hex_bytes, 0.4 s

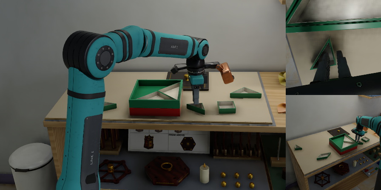R 173 706 1387, 0 100 0, -2 0 100, 16. Camera 1556, -3 43 90, 100 6 0

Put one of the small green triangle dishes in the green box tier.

8017FC874800800800DAA
